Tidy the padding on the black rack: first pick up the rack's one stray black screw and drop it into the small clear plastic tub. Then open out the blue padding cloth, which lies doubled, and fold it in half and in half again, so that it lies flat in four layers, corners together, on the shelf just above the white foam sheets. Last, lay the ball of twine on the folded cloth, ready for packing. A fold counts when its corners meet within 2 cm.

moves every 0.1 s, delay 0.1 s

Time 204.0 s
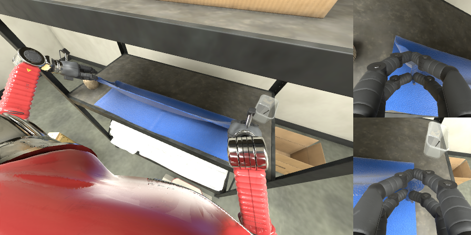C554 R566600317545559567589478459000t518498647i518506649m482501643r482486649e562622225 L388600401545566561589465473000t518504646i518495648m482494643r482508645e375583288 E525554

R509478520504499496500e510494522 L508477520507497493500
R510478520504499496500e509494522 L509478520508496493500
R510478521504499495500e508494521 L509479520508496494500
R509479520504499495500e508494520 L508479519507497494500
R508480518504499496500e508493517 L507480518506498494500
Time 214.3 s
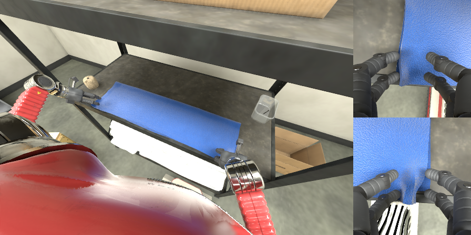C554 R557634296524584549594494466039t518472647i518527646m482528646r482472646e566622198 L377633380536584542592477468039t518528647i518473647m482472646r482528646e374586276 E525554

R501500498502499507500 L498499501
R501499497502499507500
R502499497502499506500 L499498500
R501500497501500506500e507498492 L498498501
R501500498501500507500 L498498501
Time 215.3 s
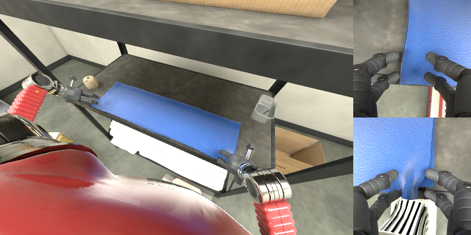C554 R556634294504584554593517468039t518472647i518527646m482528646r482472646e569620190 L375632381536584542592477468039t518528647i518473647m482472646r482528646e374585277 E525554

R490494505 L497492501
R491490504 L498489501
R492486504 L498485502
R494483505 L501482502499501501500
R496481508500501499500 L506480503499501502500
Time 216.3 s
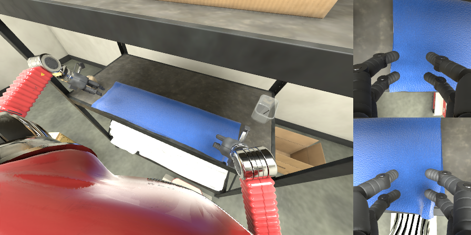C554 R554623309518581556592507461039t518472647i518527646m482528646r482472646e563623213 L390619388524591533591491461039t518528647i518473647m482472646r482528646e370575287 E525554

R505499528502504493500 L545492513495504509500
R502505525500502495500 L544495509495502507500
R498509523499501496500 L546497507495501505500e510490530
R497511522498501497500 L545498505495500503500e516501528
R497512521498501498500 L544498505496500503500e522510528
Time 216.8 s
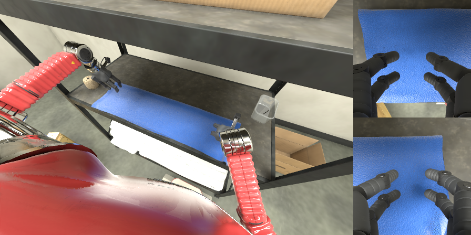C554 R555626323528579555590498457039t518472647i518527646m482528646r482472646e561622225 L415617393512596523591499458039t518528647i518473647m482472646r482528646e375567304 E525554

R497510518498500498500 L538499504496500502500
R497508514498500498500 L531499503497501502500
R498504508 L518498502498500501500
L506499500
hold
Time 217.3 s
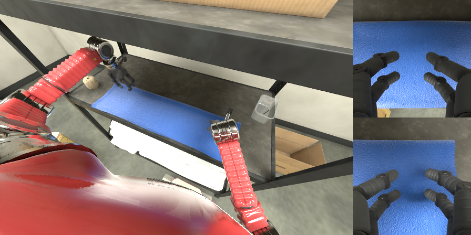C555 R554630329530580552590495456039t518472647i518527646m482528646r482472646e559621230 L428617394509598519591500458039t518528647i518473647m482472646r482528646e383572312 E525554

hold
hold
hold
R500504499
R500508499
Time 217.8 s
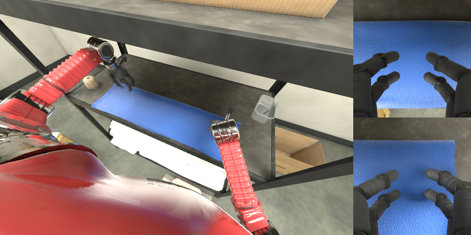C554 R554631329530580552590495456039t518472647i518527646m482528646r482472646e559621229 L428617394509598519591500458039t518528647i518473647m482472646r482528646e383572312 E525554

R500510500
R500510500 L500498500
R500506499
hold
hold
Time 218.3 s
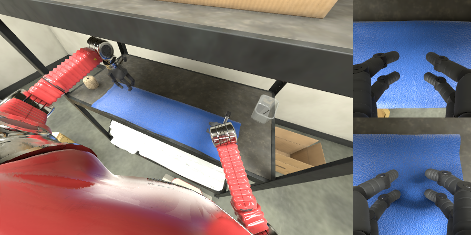C554 R555635329530580552590495456039t518472647i518527646m482528646r482472646e559622227 L428617394509598519591500458039t518528647i518473647m482472646r482528646e383572313 E525554

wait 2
R500501500
Rr500500501
R500501499
Rr500499501
R500502500
R505502498
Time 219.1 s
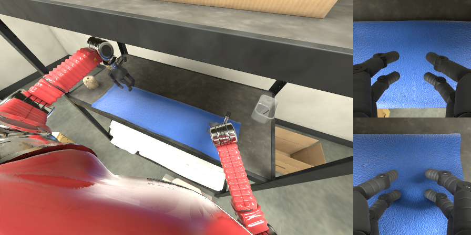C554 R555635329530580553590495456039t518472647i518527646m482528646r482473647e559622227 L428617394509598519591500458039t518528647i518473647m482472646r482528646e383572313 E525554

R514501496
R521502495
R525502494
R525502493r500504500
R525502493m500502501r500506500
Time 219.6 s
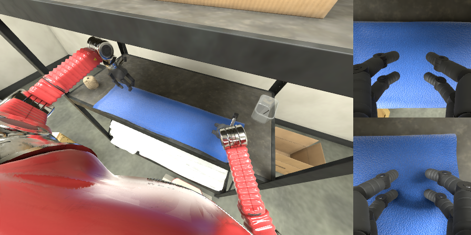C554 R564635327529580553590496456039t518472647i518527646m482527646r482468647e564622223 L428617394509598519591500458039t518528647i518473647m482472646r482528646e383572313 E525554

R525502494
R525502494r500507499
R525502494r500507499
R523502494r500508499
R518501495
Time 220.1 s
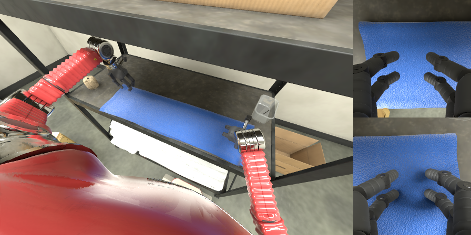C554 R576635324529580553590496456039t518472647i518527646m482528647r482470647e571622219 L428617394509598519591500458039t518528647i518473647m482472646r482528646e383572313 E525554

R510501497r500507499
hold
hold
Rm500501500r500505500
Re512498500
Re527494502
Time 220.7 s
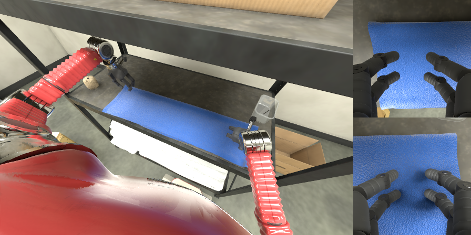C554 R578635323529580553590496456039t518472647i518527646m482528647r482473646e573621219 L428617394509598519591500458039t518528647i518473647m482472646r482528646e383572313 E525554

Re537490504
R502501500e539487505
Rr500503500e538485507
Re536484508
Rm500501499e535482509
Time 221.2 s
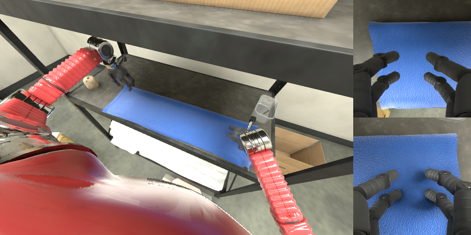C554 R578635324530580553590495456039t518472647i518527646m482528647r482474647e592615222 L428617394509598519591500458039t518528647i518473647m482472646r482528646e383572313 E525554

Rr500502500e533481510
Re532479511
Rr500501500e529479511
Re527478512
Rm500500501e525478512
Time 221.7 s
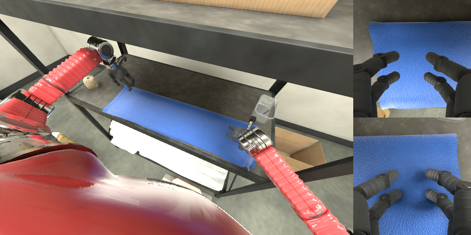C554 R578635323530580553590495456039t518472647i518527646m482529646r482474646e608604228 L428617394509598519591500458039t518528647i518473647m482472646r482528646e383572313 E525554

Rr500501500e524476513
Rm500499501r500499500e522475514
R498502500
R499501500500500500500
Rr500498501
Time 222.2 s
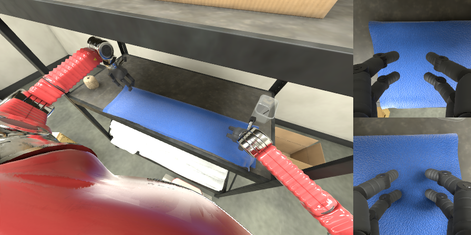C554 R577635323530580553590495456039t518472647i518527646m482529647r482475646e611601230 L428617394509598519591500458039t518528647i518473647m482472646r482528646e383572313 E525554

Rr500497501
Rr500496501
Rm500499499r500496501
Re490510495
Rm500499499r500495501e480518489
Rm500499500e475521488
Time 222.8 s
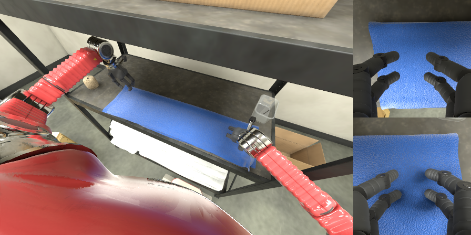C554 R577635323529580553590496456039t518472647i518527646m482528646r482474646e607605227 L428617394509598519591500458039t518528647i518473647m482472646r482528646e383572313 E525554

Rr500495502e473521488
R499500500500500500500e471520489
Re471518490
R499501500
Re492505497
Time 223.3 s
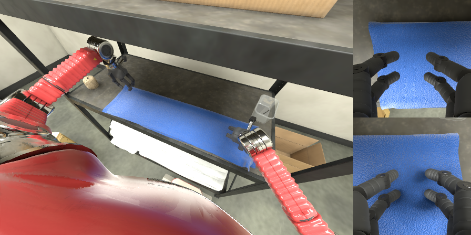C554 R577635323529580553590496456039t518472647i518527646m482528646r482472647e595613222 L428617394509598519591500458039t518528647i518473647m482472646r482528646e383572313 E525554

Rr500496501
hold
hold
R498494500m500500501 L512500497499500497500
R496487500 L524500493498500495500
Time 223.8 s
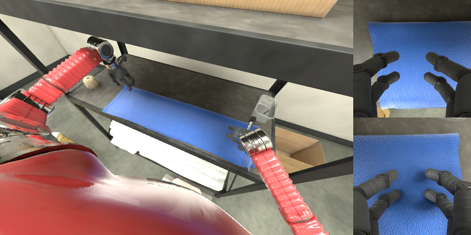C554 R577635323529580553590496456039t518472647i518527646m482527646r482472647e594614222 L428617394509598519591499458039t518528647i518473647m482472646r482528646e383572313 E525554

R494483502 L530500492497500494500
R491482502500499501500r500501499 L532500492496500494500
R478484505500498505500m500500499r500503499 L538501491495500495500
R465488508500496510500e484503516 L543502491495500496500e525516512
R455492510500495513500e480504517 L544502492494500498500e529517514
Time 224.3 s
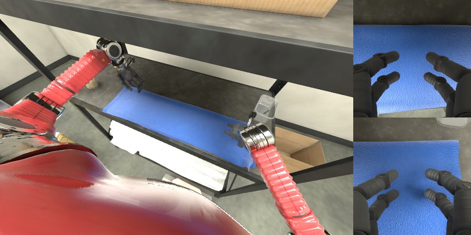C554 R569627325524581553591501458039t518472647i518527646m482527647r482471647e589615229 L446618390519598512590487459039t518528647i518473647m482472646r482528646e392579317 E525554

R452494511500495513500e477505516 L543502493494500499500
R450495512500494514500e474505515 L544502493494500500500
R451495511500494514500e475504513 L544503492494500500500
R452495509499494514500e475503514 L546505492495500501500
R452496508497494513500e474501515 L549507491497500503500e534504516
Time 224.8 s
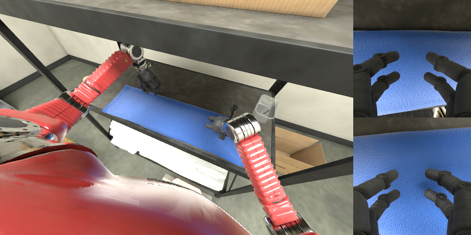C554 R543625331498584554592523468039t518472647i518527646m482528646r482472647e576617237 L470620385520598501590482461039t518528647i518473647m482472646r482528646e410585325 E525554

R454497506494494511500e473499517 L551509490499500506500e534499516
R457498503492494509500e475497518 L550512490500500508500
R460498501492495508500e476497517 L548513489501500509500e540500514
R464498501492495508500e477496516 L545512489501500509500e538496513
R469498501493496507500e481496513 L538509491501500507500
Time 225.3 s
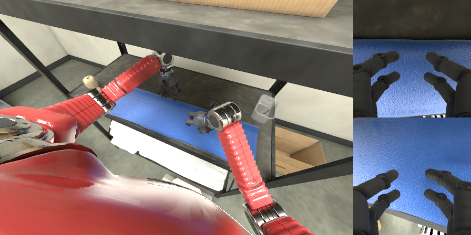C554 R519624333477588542589537473039t518472647i518527646m482528646r482472647e562615247 L496627380506600499592494461039t518528647i518473647m482472646r482528646e430584333 E525554

R478499501495497505500 L527507494501500505500
R488499500 L514503497
hold
R499499499500500500500
R500499499
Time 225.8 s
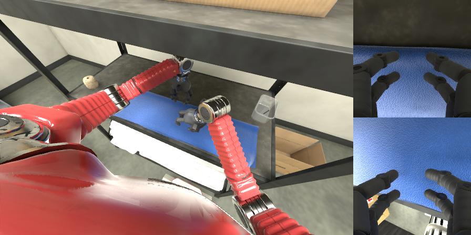C554 R511625334470589536588540474039t518472647i518527646m482528646r482472647e558615249 L506629378500600500592500461039t518528647i518473647m482472646r482528646e438584334 E525554

hold
hold
R499498499
R495498500499499500500
R487497501498497500500e501494510
R479497502497495500500e503490517
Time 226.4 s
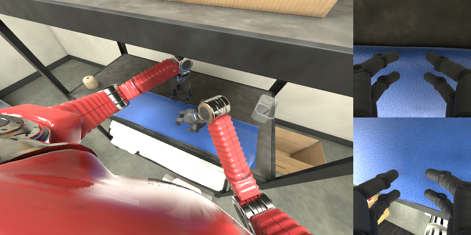C554 R509624334469589534588540474039t518472647i518527646m482528646r482472647e558613251 L506629378500600500592500461039t518528647i518473647m482472646r482528646e438584334 E525554

R473498502496494499500e502487523
R469498501494493498500e500484528
R468499499493493496500e500479531
R470501498492493495500e500475532
R475504497491494493500e500472533
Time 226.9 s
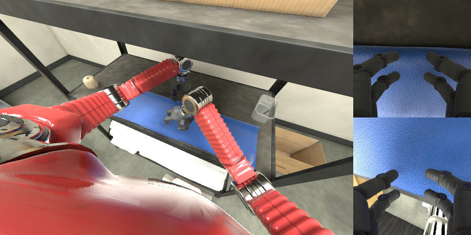C555 R494625334470593522592534481039t518472647i518527646m482528646r482472647e558604266 L506630378500600500592500461039t518528647i518473647m482472646r482528646e438584334 E525554

R481505497491496491500e499470533
R488506498491498490500e499470530
R495506499492499489500e498470527
R501505500494501489500e498473522
R504503502495502490500e498474519
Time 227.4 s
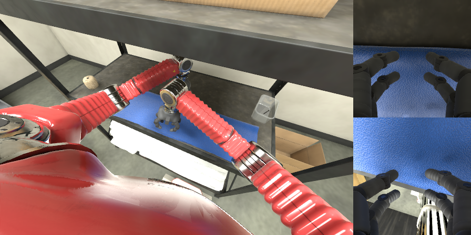C555 R488629333487599505597513482039t518472647i518527646m482528646r482472647e557588281 L506630378500600500592500461039t518528647i518473647m482472646r482528646e438584334 E525554

R506502503496503491500e498479514
R506501502497502493500e498485510
R504500501499501496500e499491506
hold
R500498500500501500500
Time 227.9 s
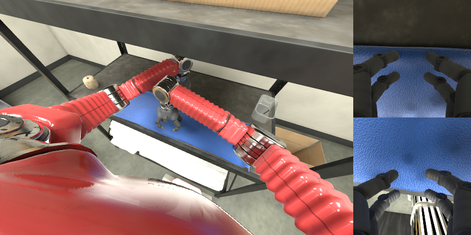C555 R491630334500600500598500478039t518472647i518527646m482528646r482472647e556580286 L506629378500600500592500461039t518528647i518473647m482472646r482528646e438584334 E525554

R500499499
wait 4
R499498499
hold
hold
hold
R499507499502499499500 L503508494498500501500
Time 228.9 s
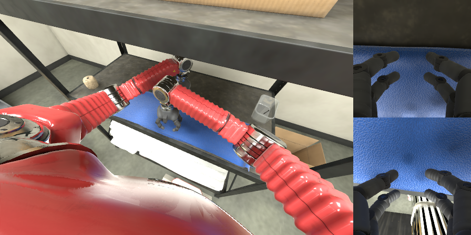C555 R491630334500600500597500477039t518472647i518527646m482528646r482472647e556581286 L506630378500600500592500461039t518528647i518473647m482472646r482528646e438584334 E525554

R498515499504499499500 L505516490496500502500
R499517499503500499500 L504517491
R499512499502500499500 L502513496
R499506499 L500507498
L500501499500500500500
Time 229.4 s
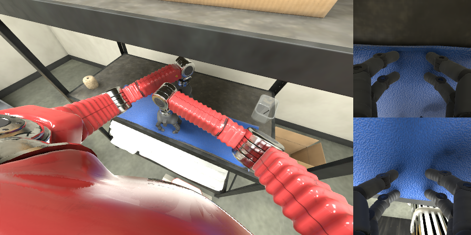C555 R490637334502600504598499478039t518472647i518527646m482528646r482472647e556583284 L507637375498600496592500461039t518528646i518473647m482472646r482528646e440587333 E525554

R500500500 L500499499
hold
Rt500502500i500499500m500499500r500502500 Lt500499500i500502500m500501500r500499500
Rt500505500i500496500m500496500r500505500 Lt500495500i500505500m500505500r500495500
R500500499 L500500499
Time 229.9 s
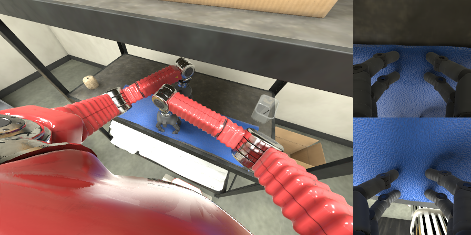C554 R490637334502600504598499478037t518474646i518527646m482527646r482473647e556583284 L507637375498600496592500461037t518527646i518474647m482473646r482527646e440587333 E525554

R500501499t500505500i500496500m500496500r500505500 L500501500t500495500i500505500
Rt500505500i500496500m500496500r500505500 Lt500495500i500505500m500505500r500495500
R500501500t500505500i500496500m500496500r500505500 L500500499t500495500i500505500m500505500
Rt500505500i500496500m500496500r500505500 L500501499t500495500i500505500m500505500r500495500
Rt500505500i500496500m500496500r500505500 Lt500495500i500506500m500505500r500495500
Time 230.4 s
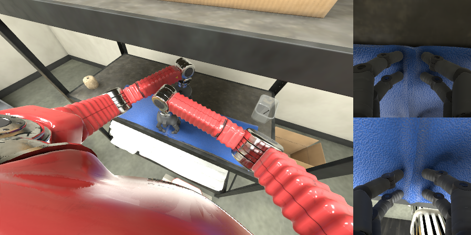C554 R490637334502600504598499478024t518482647i518521646m482522646r482479647e556584284 L508637375498600497592500461024t518520647i518479647m482480647r482520646e440587333 E525554

R500501499t500505500i500495500m500496500r500505500 Lt500495500i500506500m500505500r500495500
Rt500505500m500496500r500505500 Lt500495500i500506500m500505500r500495500
Rt500505500i500495500m500496500r500505500 Lt500495500i500506500m500505500r500495500
Rt500505500i500495500m500495500r500505500 Lt500495500i500506500m500505500r500495500
R500502500t500505500i500495500r500505500 Lt500494500i500507500m500506500r500495500
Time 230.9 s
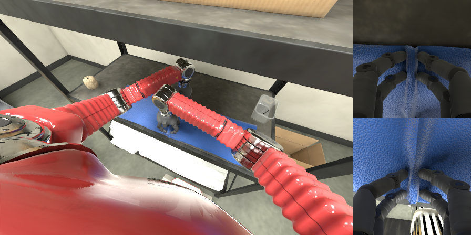C554 R490637334502600504598499478012t518488647i518516647m482518646r482485647e556584284 L508637375498600497592500461013t518514647i518485647m482485647r482515647e440587333 E525554

Rt500506500i500495500m500495500r500505500 L499502500t500494500i500507499m500506500r500494500
R501501499t500506500i500495500m500495500r500505500 L499502500t500493499i500508498m500507499r500494499
Rt500507500i500494500m500495500r500505500 Lt500498499i500503498m500508499r500493499
Rt500507499i500493499m500494500r500506500 L499501500m500508499r500492499
R500502500t500503498i500492499m500493499r500507499 Lt500496498i500505498m500505498r500496498
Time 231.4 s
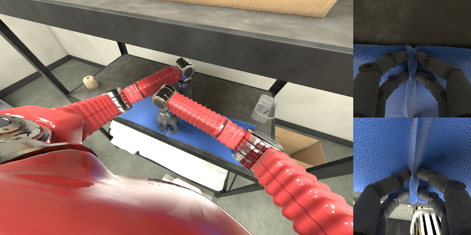C554 R490637334502600504598499478005t518493649i518514648m482515648r482488648e556584284 L508637375498600497592500461010t518512648i518486647m482488648r482513648e440587333 E525554

Ri500496498r500505499 Lt500484493i500522491m500521490r500479490
Rt500516492i500479490m500481491r500519490 Lt500472485i500537479m500535477r500464477
R500502499t500528485i500464479m500466480r500534479 Lt500466479i500545468m500543467r500456467
R500501499t500536476i500454466m500456468r500545466 Lm500541468
Ri500455467m500459471r500543468 L499501500i500542469
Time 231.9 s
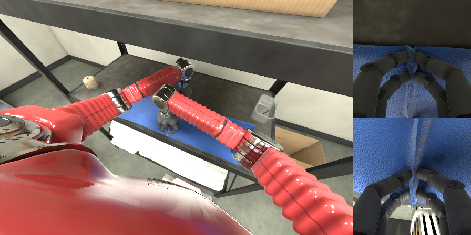C554 R490637334502600504598499478001t518495647i518512647m482510645r482492646e556584284 L508638375498600496592500461002t518508646i518490646m482492646r482509646e440587333 E525554

Rr500541469 Lm500540469r500458469
Rt500533477m500460472
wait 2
R501494500501498502500 L497494501500498497500
R501487501503495503500 L494487502500497494500
R501483501504494503500 L493482503500496492500
R501481501504494503500 L493481502499496492500
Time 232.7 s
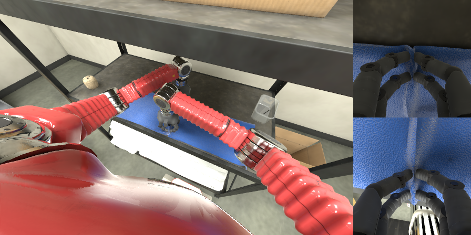C555 R490633335498600508599503484001t518495647i518512647m482510645r482492646e559583284 L506633376506600497593493464002t517508646i518490646m482492646r482509646e435587332 E525554

R502482501504494503500 L493482501499496492500m500540470
R501482502504493503500 L493481502500495492500
R501481502504493503500 L493481503500495492500
R501482501504494503500 L493482502500496492500i500541470
R501484501504495503500 L494484501500497493500
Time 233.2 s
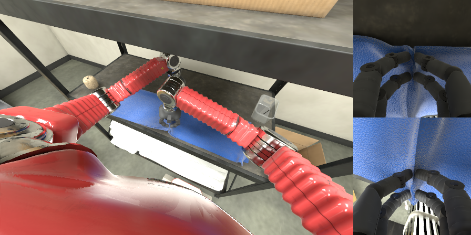C555 R491624336491598515599510496001t518495647i518512647m482510645r482492646e564582285 L503624377521598497593479471002t517508647i518490646m482493646r482510646e427586331 E525554

R501486501503495503500e510495502 L495485501500497494500
R501491500502497502500 L497490500500498496500
R500496499 L499496500
Ri500456468
hold
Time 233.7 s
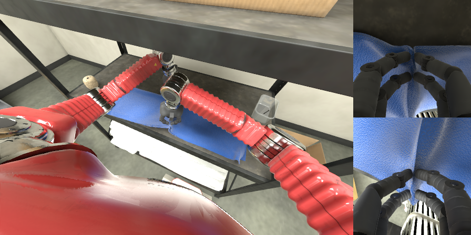C555 R491620336488598518599513500001t518495647i518512647m482510645r482492646e567580285 L502620378526596498593474474002t517509647i518490646m482493646r482510646e424586331 E525554

hold
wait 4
Re492511494
Re486521488
R499499499500499500500e482524486
Re482521486
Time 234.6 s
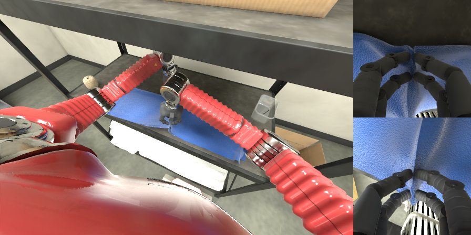C554 R491620336487598517599513500001t518495647i518512647m482510645r482492646e562587281 L502620378526596498593474473002t517509647i518490646m482493646r482510646e424586331 E525554

Re481519486
Re481517487
hold
hold
hold
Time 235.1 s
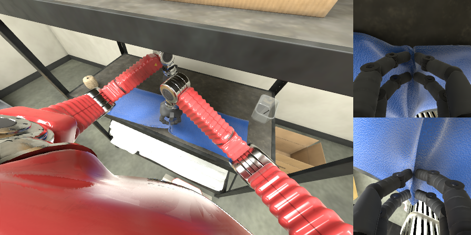C554 R491620336487598517599513501001t518495647i518512647m482510645r482492646e556594277 L502620378526596498593474473002t517509647i518490646m482493646r482510646e424586331 E525554

hold
hold
R500493505503498503500e508498501 L494493504500496496500
R501486511506496507500e517495503 L488487510501493492500
R501481515509494511500e521496502 L483481515503491489500e480502491
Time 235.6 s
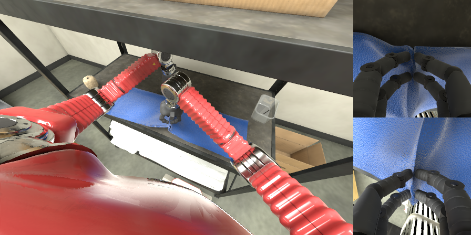C555 R491618339483596521598517504001t518495647i518511647m482510645r482492646e559593277 L500618380532595500592469478002t517509647i518490646m482493645r482510646e421586330 E525554

R500478517510493513500t500534477 L481478517503490487500
R501477519511492514500 L480477518503489486500
R501478519511492513500 L480477518503489487500
R501478520511492513500m500461473 L480477518503488487500
R500478519510493513500 L481478517503489486500
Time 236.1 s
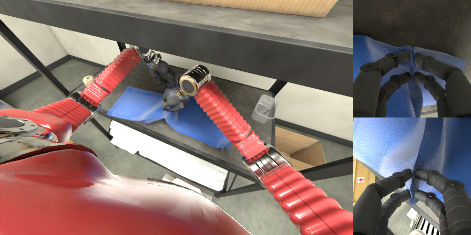C555 R491607350457584534590537522001t519494648i518511646m482509644r482492647e567593276 L490606390552585513586449493002t517509647i518491645m482493645r482510647e409586325 E525554

R501477520511493513500 L480477518503489486500
R501477521512493512500r500542468 L480477519503489486500
R503477523514494508500 L484477520503489486500t502468479i500540471e493505491
R505477526516496504500i500457469 L486477521503489486500e498506493
R506478525517499498500 L492479519503492488500
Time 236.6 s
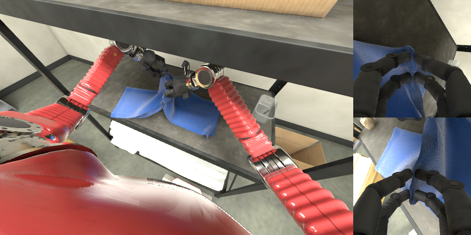C555 R492594363440566546580543542000t519494648i518511646m482509644r482491647e570592276 L482594401567568529570428506002t516509647i518491645m482493645r482510647e404587320 E525554

R507482523516502493500 L496483517502494490500i500540472
R507483521516503491500 L498484516502495491500
R507483521516504491500 L498484517502495492500
R507484521516504491500e504491506 L498484516502495492500
R507484520516504490500 L498484515502495492500
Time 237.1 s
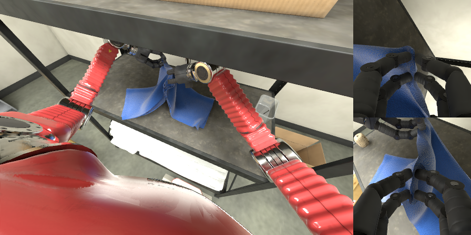C555 R496586375452558566587518547000t519494648i518511646m482509644r482491647e571588279 L480586411574555538557418509002t516509647i518491645m482494645r482510647e406588321 E525554

R508484521516504490500 L499484516502494491500
R507484521516503491500 L499484516502494491500
R507484522516504491500 L498484516502495492500m500538472
R507484521516504490500 L498484516501495492500
R507484521516504490500 L498484515501495492500
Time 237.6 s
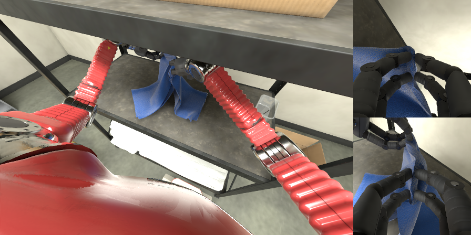C555 R500578388467543584590489542000t519495647i518511646m482509644r482492647e570584282 L480578420578543546543410511001t516509647i518492644m482494644r482510647e410588323 E525554

R508484522516504490500 L498484516502495491500
R508485521516503491500e498495504 L499484516502495491500
R508484521516503491500e497495504 L499484516502495492500
R509484521516504490500e495496504 L500484515502495492500
R509484520515504490500e494496504 L501483515502495491500
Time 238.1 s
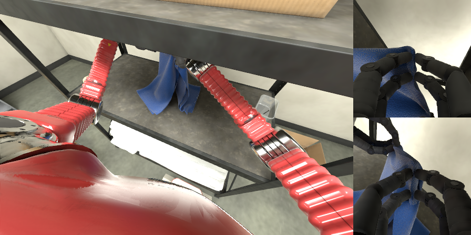C555 R505569401479523595588462529000t519495647i518511646m482509644r482492647e568581285 L480569430579529554528405511001t516509647i518492644m482494644r482510647e415587326 E525554

R512484519514503490500e497495504 L504484514503496491500
R515483517513503490500e499494503 L509483514503496491500
R518483515511503490500 L514483512503497491500
R519483514510502490500 L516483511504498491500
R521483513509502489500 L518484510504498491500
